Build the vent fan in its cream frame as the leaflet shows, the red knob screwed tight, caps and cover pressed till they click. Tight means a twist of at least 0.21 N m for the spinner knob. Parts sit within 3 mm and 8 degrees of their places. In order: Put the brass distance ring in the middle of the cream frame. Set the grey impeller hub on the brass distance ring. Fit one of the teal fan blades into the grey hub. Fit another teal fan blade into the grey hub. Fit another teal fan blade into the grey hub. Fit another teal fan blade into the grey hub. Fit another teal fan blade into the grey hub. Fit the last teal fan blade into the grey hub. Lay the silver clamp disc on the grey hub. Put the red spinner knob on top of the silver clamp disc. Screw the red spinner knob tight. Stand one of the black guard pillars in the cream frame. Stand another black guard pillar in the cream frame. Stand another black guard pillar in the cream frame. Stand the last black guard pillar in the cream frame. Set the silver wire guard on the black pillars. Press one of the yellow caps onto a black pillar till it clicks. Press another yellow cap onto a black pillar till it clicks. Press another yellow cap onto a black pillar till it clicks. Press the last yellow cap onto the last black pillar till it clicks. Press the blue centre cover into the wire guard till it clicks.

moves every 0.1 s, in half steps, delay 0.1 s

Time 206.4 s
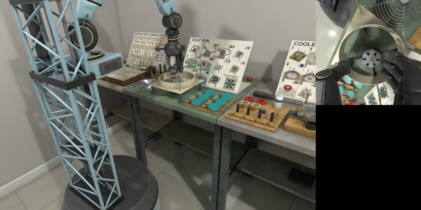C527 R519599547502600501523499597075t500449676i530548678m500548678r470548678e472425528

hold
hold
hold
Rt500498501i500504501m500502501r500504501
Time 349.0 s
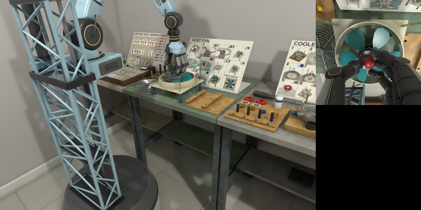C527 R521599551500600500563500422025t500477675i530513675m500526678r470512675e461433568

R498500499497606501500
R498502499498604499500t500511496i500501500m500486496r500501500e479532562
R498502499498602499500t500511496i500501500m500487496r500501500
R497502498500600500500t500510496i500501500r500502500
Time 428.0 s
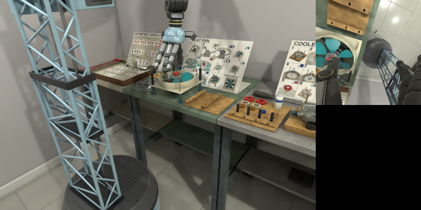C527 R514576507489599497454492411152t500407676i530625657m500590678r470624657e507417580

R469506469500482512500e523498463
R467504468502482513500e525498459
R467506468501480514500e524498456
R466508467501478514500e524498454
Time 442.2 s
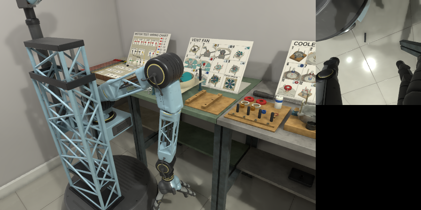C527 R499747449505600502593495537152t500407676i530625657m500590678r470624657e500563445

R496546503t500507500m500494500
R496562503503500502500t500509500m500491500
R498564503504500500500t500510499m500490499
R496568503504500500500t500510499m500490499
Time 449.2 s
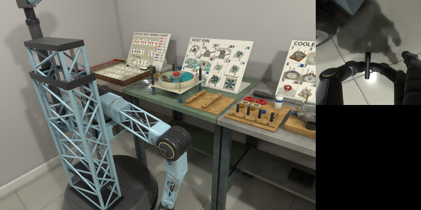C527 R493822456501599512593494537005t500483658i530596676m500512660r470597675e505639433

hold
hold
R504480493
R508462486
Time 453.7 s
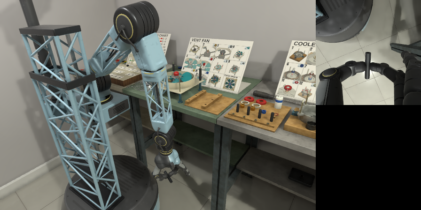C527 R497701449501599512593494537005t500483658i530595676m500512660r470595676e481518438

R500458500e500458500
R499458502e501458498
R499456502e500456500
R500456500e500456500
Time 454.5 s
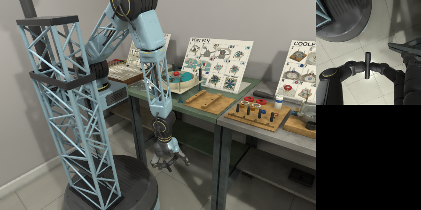C527 R497683449501599512593494537005t500483658i530595676m500512660r470595676e481501438

R500460500e501460498
R500458500e501458498
R500456500e500456500
R500456500e500456500
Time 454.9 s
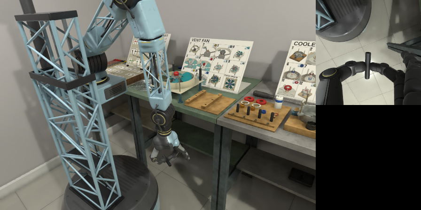C527 R497675449501599512593494537005t500483658i530595676m500512660r470595676e481493438

R500456500e500456500
R500456500e500456500
R500456500e500456500
R500456500e500456500
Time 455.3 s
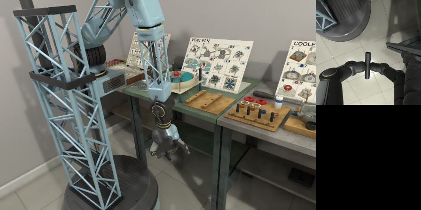C527 R497666449501599512593494537005t500483658i530595676m500512660r470595676e481484438

R500456500t500505498i500499500m500488493r500499500e500456500
R500456500e500456500
R499458502e501458498
R500464500e505464498
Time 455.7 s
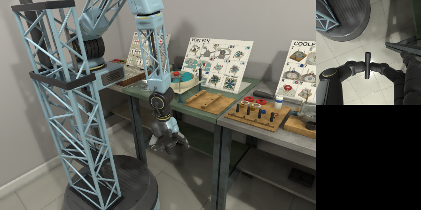C527 R498657449501599512593494537005t500483658i530594677m500512660r470594676e481475438

R500472500e508470498
R500478500e505478498
R500486500e501486498
Re500494500
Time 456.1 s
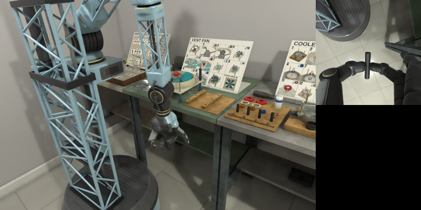C527 R497651449501599512593495537005t500483658i530594677m500512660r470594676e482468437

hold
hold
hold
R497496501
R500490500e498490499
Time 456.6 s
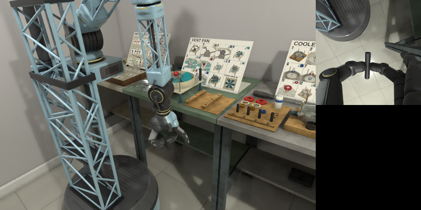C527 R498651449501599512593494537005t500483658i530594677m500512660r470594676e482468437

R500480500e500480500
R500472500e500472500
R500464500e500466500
R500456500e500458500
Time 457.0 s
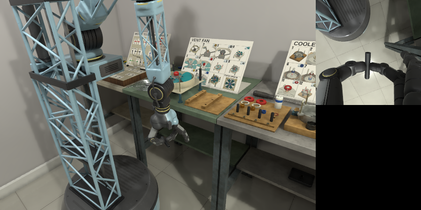C527 R497648449501599512593495537005t500483658i530594677m500512660r470594676e482464437

R500450500e497450501
R499444502e494446503
R500446500e494446503
R500452500e497452501
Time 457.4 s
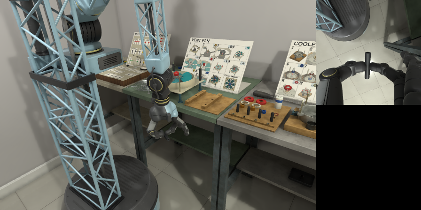C527 R497638449501599512593495537005t500483658i530594677m500512660r470594676e481454437

R500458500e501458498
R500456500e501456498
R500454500e500454500
R500454500e499454502
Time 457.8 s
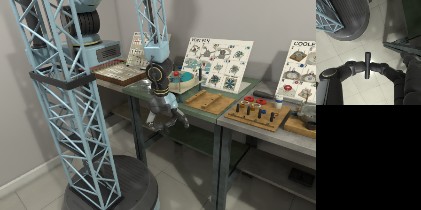C527 R498628449501599512593494537005t500483658i530594677m500512660r470594676e481445438

R500456500e500456500
R500454500e500454500
R500456500e501456498
R500454500e500454500
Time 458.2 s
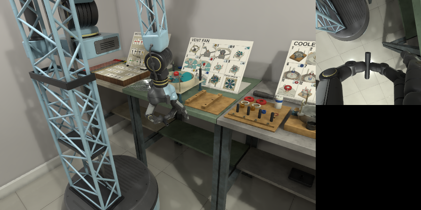C527 R497619449501599512593494537005t500483658i530594677m500512660r470594676e481435438

R499456502e500456500
R498458499e500458500
R498460499e501460498
R500456500e500456500
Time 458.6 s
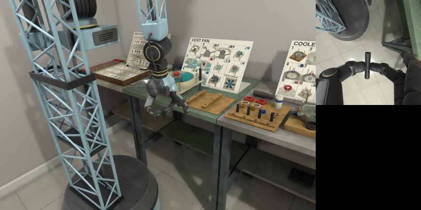C527 R497610449501599512593494537005t500483658i530594677m500512660r470594676e481427438

R501456503e500456500
R499454502e499454502
R500456500e500458500
R500456500e500456500
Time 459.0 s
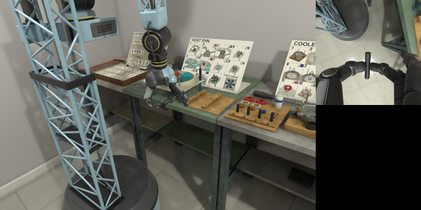C527 R497601449501599512593494537005t500483658i530594677m500512660r470594676e481418438

R500458500e501458498
R500454500e498454499
R500454500e500456500
R500456500e500456500
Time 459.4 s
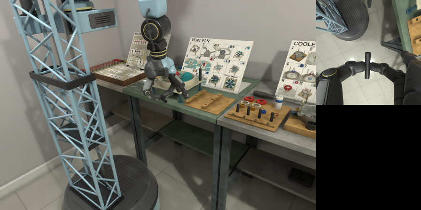C527 R497592449501599512593495537005t500483658i530594677m500512660r470594676e481409438

R500458500e500458500
R500458500e500458500
R498456499e500456500
R499456502e501456498
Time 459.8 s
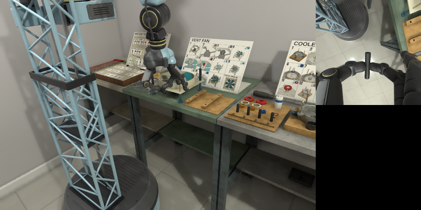C527 R498583449501599512593494537005t500483658i530594677m500512660r470594676e481400438

R500462500e505460498
R500470500e508468498
R500478500e505478498
R500486500e501486498
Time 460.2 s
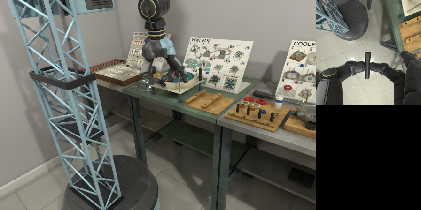C527 R497575449501599512593494537005t500483658i530594677m500512660r470594676e482392437

Re500494500
R500496500
hold
hold
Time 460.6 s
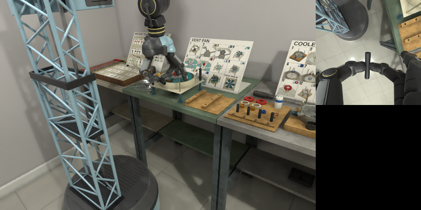C527 R497574449501599512593495537005t500483658i530594677m500512660r470594676e482390437

hold
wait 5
Re510498510
hold
hold
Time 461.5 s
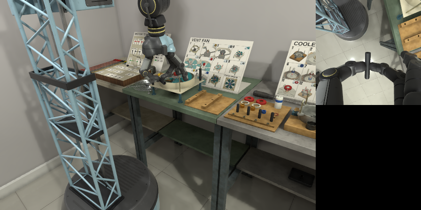C527 R497574449501599512593495537005t500483658i530594677m500512660r470594676e482390438

hold
Re508498511
hold
hold
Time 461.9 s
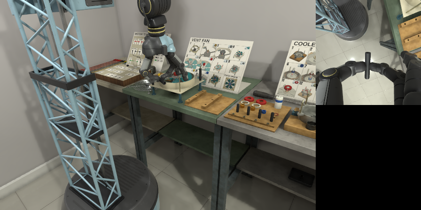C527 R497574448501599512593494537005t500483658i530594677m500512660r470594676e483390439

hold
Re509500509
hold
hold
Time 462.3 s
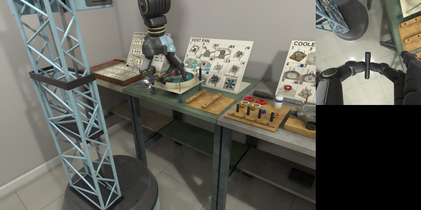C527 R497574449501599512593495537005t500483658i530594677m500512660r470594676e484390440

Re509500509
hold
Re509500512
hold
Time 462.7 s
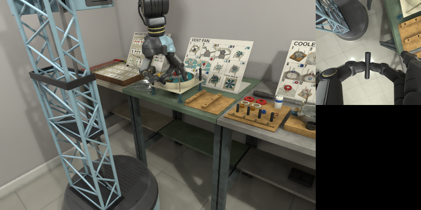C527 R497574449501599512593495537005t500483658i530594677m500512660r470594676e486390442

Re513500514
hold
Re515500518
R500500504502502501500
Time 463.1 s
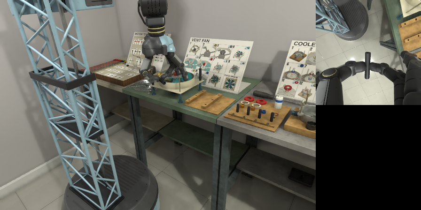C527 R497573449501599512593495537005t500483658i530594677m500512660r470594676e488389444

R505498512506504501500e525502530
R510498524515504502500e533508535
R514498533523506504500
R516496541528508504500
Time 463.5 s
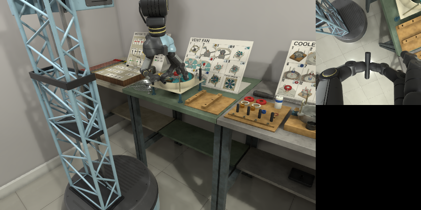C527 R498573451501599517593493535005t500483658i530594677m500512660r470594676e492390449

R518496546532510504500
R518498549535512503500
R520498550537512504500
R520500550537510504500
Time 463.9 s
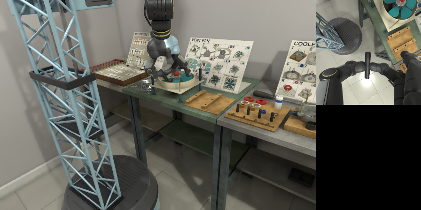C527 R502573459500594534595489529005t500483658i530594676m500512660r470594676e498394452

R520500550537510504500
R520502550537510504500e510548469
R520502550537512504500e510552469
R520504550537512504500e509556464
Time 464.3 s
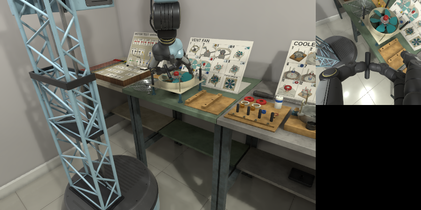C527 R507572471501581559598486517005t500483658i530594676m500512660r470594676e501402448

R519504552537512504500e507560463
R519504552537512503500
R519506552537512503500
R519508552536512502500
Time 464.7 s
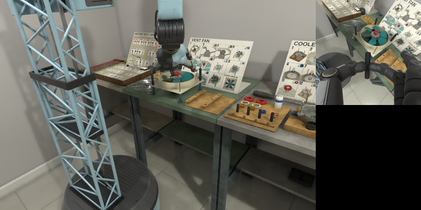C527 R511573482504564577599487506005t500483658i530594676m500512660r470594676e503413442

R519510552535512503500
R519510552537512504500
R519510552537512504500
R519510552536512502500
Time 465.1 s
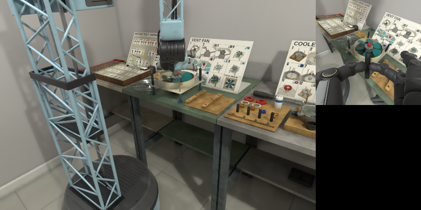C527 R515574493509543590599489496005t500483658i530594676m500512660r470594676e503428434

R518512554535512503500
R518512554535512503500e500596479
R518512554535512503500e502596488
R518514549535510503500e509594500
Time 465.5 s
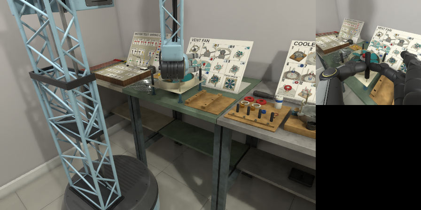C527 R519576504515521597599494486005t500483658i530594676m500512660r470594676e503446429

R515514543530510503500
R513510537524508502500
R508506527517506503500
R505504519511504501500
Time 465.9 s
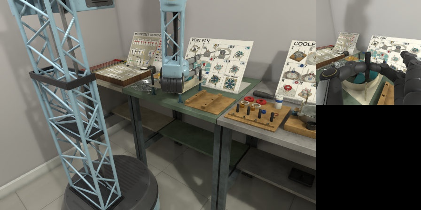C527 R523578513521500598598500479005t500483658i530594676m500512660r470594676e504463429

hold
hold
R498500499500502500500
hold
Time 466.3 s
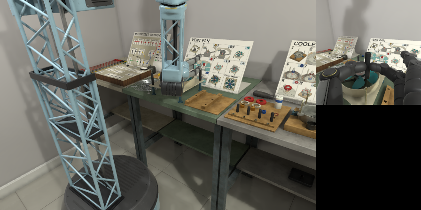C527 R524578516522496597597501478005t500483658i530594676m500512660r470594676e503467428

R498502499
R497508496
R495512493498500499500
R496514491
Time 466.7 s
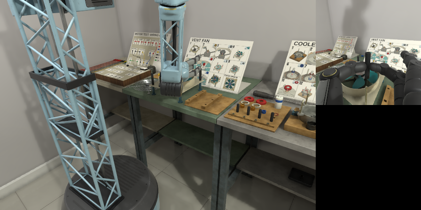C527 R523579515523496597597501477005t500483658i530594676m500512660r470594676e503468428

R497514494498500499500
R497518496
R498520499
R500514500
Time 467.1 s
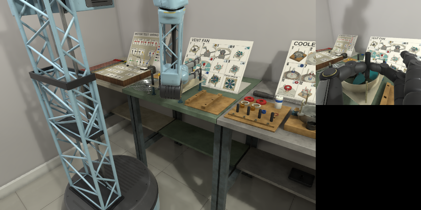C527 R523582514523496597597500477005t500483658i530594676m500512660r470594676e502470428

hold
R500500500
hold
hold
R500502500
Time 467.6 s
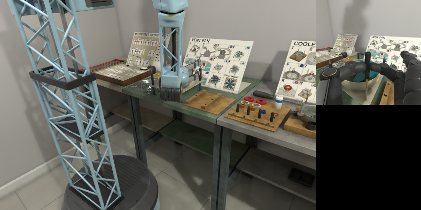C527 R523584514523496597597500477005t500483658i530594676m500512660r470594676e502472428

R500506500498500499500
R498508499
R498512499e505508507
R500514500
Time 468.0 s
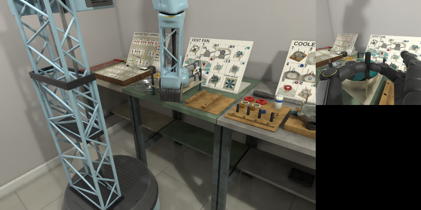C527 R523585514523497597597500477005t500483658i530594676m500512660r470594676e502473428

R501514503
hold
R500502500
R500500500
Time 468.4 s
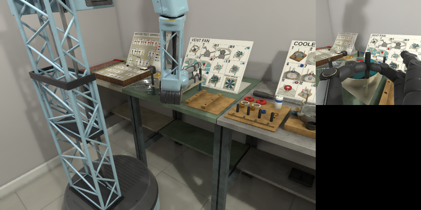C527 R523587514523497597597500477005t500483658i530594676m500512660r470594676e503475429

hold
R500502500
R500512500
R500524500
R499536502
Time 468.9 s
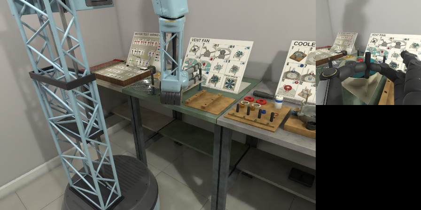C527 R523589514523497597597500477005t500483658i530594676m500512660r470594676e503476429

R499542502
R500546500
R500546500
R500544500
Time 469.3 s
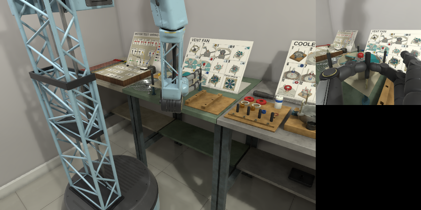C527 R523598514523497597597500477005t500483658i530594676m500512660r470594676e502484430

R499540502
R499532502
R500524500
R500516500
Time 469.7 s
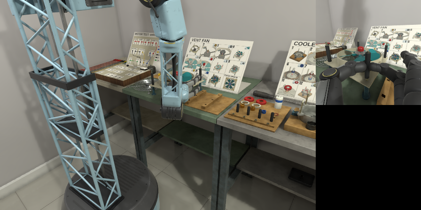C527 R523605514523497597597500477005t500483658i530594676m500512660r470594676e501492431

R499512502
hold
hold
Rt500505498m500489493
Rt500502499m500495497
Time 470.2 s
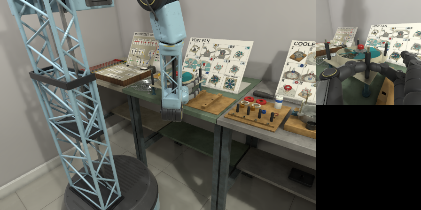C527 R523607514523497597597500477005t500483658i530594676m500512660r470594676e500495432

Rt500499500m500500501
Rm500501500
Rt500499500m500501500
Rt500499500m500501500
Rt500498500i500502499m500503500r500502499
Rt500493500i500507497m500508499r500507497
Rt500491500i500517491m500511500r500518490
Rt500489501i500517490m500511500r500520488
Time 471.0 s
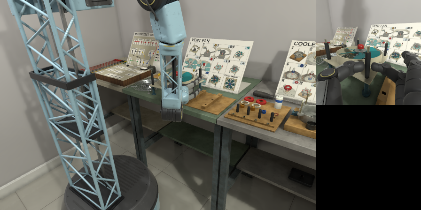C527 R523607514523497597597500477016t500478658i530599675m500518660r470599674e500495432

Rt500489500i500516489m500511500r500519487
Rt500490501i500514489m500510500r500513491
Ri500511492r500508494
Rt500497500r500504497
